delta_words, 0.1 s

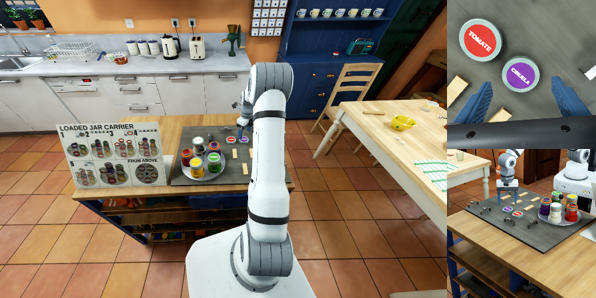R 121 615 694, 0 100 0, 64 0 77, 75. Camera 686, 0 73 68, 100 0 0

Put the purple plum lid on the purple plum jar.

R left 1 down 21 near 1 tipaway 0
